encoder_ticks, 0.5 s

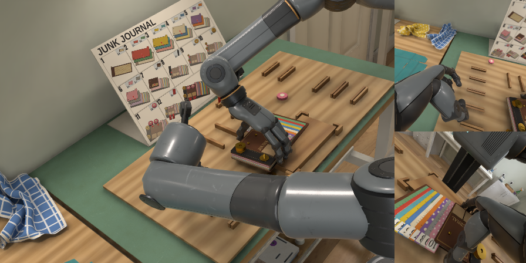R joints 102 14 -117 55 -23 88 43, 465 91 845, -1 2 -100, -100 7 1, 96, tips 17 -19 119, 30 111 121, 6 113 122, -19 112 118. L joints 93 112 -108 103 -55 48 -149, 503 348 943, -12 -62 -78, -86 -33 39, 18, tips 17 -22 107, 26 -70 109, 6 -44 75, -13 -40 67. Torso joints 555. Base. Camera 58 866 1581, 49 -63 -61, -84 -52 -14
3209,2210,719,2673,1788,3046,2540,96,17,-19,119,30,111,121,6,113,122,-19,112,118,3107,3322,817,3222,1421,2592,355,18,17,-22,107,26,-70,109,6,-44,75,-13,-40,67,555,0,0,2048

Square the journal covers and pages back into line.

3208,2208,718,2670,1789,3048,2539,91,17,6,125,28,93,127,6,100,125,-17,101,121,3107,3320,816,3220,1421,2592,354,19,18,-22,107,26,-70,109,6,-44,74,-13,-40,67,555,0,0,2048
